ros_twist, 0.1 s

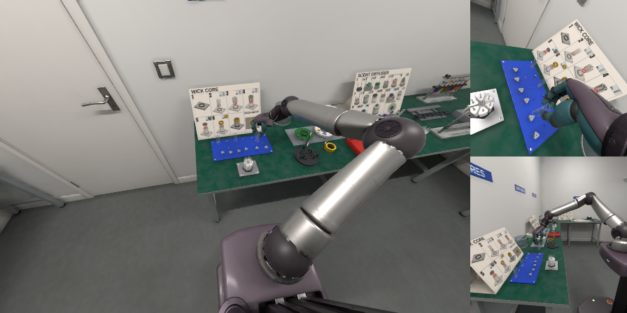R 604 -71 938, 0 1 -100, 74 67 1, 9, tips 16 35 125, 24 59 126, 7 59 126, -10 41 61, -22 40 55. Base. Head -9 52. Camera 17 141 1517, 61 -9 -78, -15 -99 0

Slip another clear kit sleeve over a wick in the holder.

twist: {linear: {x: -0.094, y: 0.049, z: -0.012}, angular: {x: 0.01, y: -0.07, z: 0.74}}
gripper: {position: 0.000}
thumb: {thumb_x: 0.000, thumb_y: 0.000, thumb_z: 0.000}
index: {index_x: 0.000, index_y: 0.000, index_z: 0.000}
middle: {middle_x: 0.000, middle_y: 0.000, middle_z: 0.000}
ring: {ring_x: 0.000, ring_y: 0.000, ring_z: 0.000}
little: {little_x: 0.000, little_y: 0.000, little_z: 0.000}
cmd_vel: {linear: {x: 0.000, y: 0.000}, angular: {z: 0.00}}
head: {pan: 0.00, tilt: 0.00}
